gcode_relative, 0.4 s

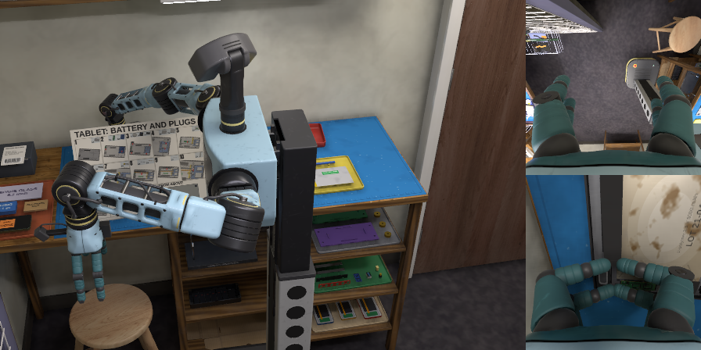R 380 -674 851, -12 -10 -99, -4 99 -10, 6, tips 19 -10 108, 19 11 108, -19 6 107, -19 -5 106. L 387 409 1288, 0 0 -100, 0 -100 0, 112, tips 19 66 131, 19 -66 131, -19 -66 131, -19 66 131. Base. Camera 205 1411 2227, -13 -80 -59, -99 16 1

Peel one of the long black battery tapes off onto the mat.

T1 G91 G1 X0.9 Y0.1 Z3.2 A0.0 B0.0 C0.0 S0.0
T2 G91 G1 X0.1 Y-0.4 Z0.1
